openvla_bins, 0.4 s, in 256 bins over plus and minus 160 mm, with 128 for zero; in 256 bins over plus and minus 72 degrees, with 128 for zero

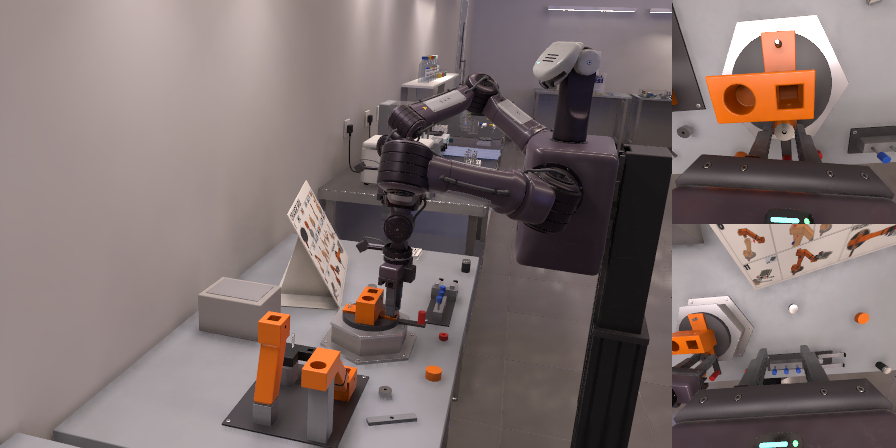R 140 -4 1696, -4 96 29, 27 -27 93, 46. L 138 202 1507, -4 96 29, 43 -25 87, 32. Base. Camera 1525, 4 -96 -29

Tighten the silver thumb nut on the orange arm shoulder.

128 128 128 128 128 128 107 128 128 128 131 49 104 74 128 128 128
